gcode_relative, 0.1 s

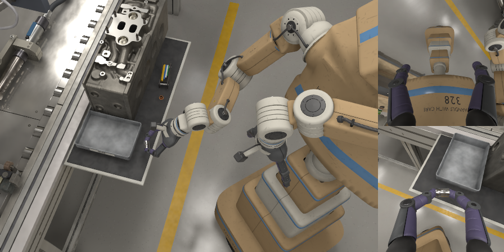R 504 -334 939, 60 -29 -75, -43 -90 0, 16, tips 0 -15 145, 0 18 146. L 313 -24 1250, -18 0 -98, 0 -100 0, 126, tips 0 75 146, 0 -74 147. Camera 681 192 2117, -25 -39 -88, -86 50 2

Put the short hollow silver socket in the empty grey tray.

T1 G91 G1 X14.6 Y-18.0 Z-3.6 A-0.2 B-0.2 C-1.1 S1.8
T1 M100 (thumb) 0.0 0.1 0.9
